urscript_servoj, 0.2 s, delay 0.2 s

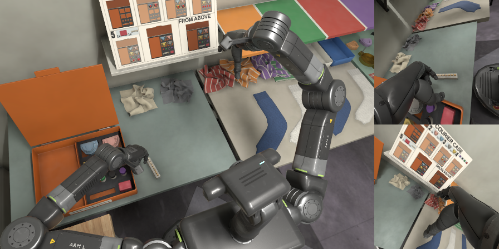R joints 129 30 -68 81 -96 110 -130, 471 -149 1306, 0 0 -100, 100 0 0, 96, tips 15 -12 123, 21 106 124, 4 106 125, -13 107 122, -28 104 102. L joints 106 66 -108 122 96 -50 7, 387 187 902, -19 -2 -98, -64 76 11, 24, tips 15 -20 124, 15 -74 126, 7 -44 74, -10 -40 66, -21 -39 60. Torso joints 250. Base. Camera -23 215 1901, 46 -23 -86, -34 -94 7
servoj([2.2521, 0.5211, -1.1815, 1.4195, -1.6697, 1.9283, -2.2671]) # right
rq_move(0) # right
set_thumb([0.015, -0.012, 0.123]) # right
set_index([0.021, 0.106, 0.124]) # right
set_middle([0.004, 0.106, 0.125]) # right
set_ring([-0.013, 0.107, 0.122]) # right
set_little([-0.028, 0.104, 0.102]) # right
servoj([1.8506, 1.1472, -1.8908, 2.1293, 1.6699, -0.8670, 0.1145]) # left
rq_move(191) # left
set_thumb([0.015, -0.020, 0.124]) # left
set_index([0.015, -0.074, 0.126]) # left
set_middle([0.007, -0.044, 0.074]) # left
set_ring([-0.010, -0.040, 0.066]) # left
set_little([-0.021, -0.039, 0.060]) # left
set_torso([0.250])
set_base([0.000, 0.000, 0.0000])

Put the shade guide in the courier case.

servoj([1.7636, 1.0187, -1.8458, 2.0031, 1.8630, -0.8519, -0.2576]) # left
rq_move(190) # left
set_middle([0.007, -0.044, 0.073]) # left
set_ring([-0.010, -0.040, 0.065]) # left
set_little([-0.021, -0.040, 0.059]) # left
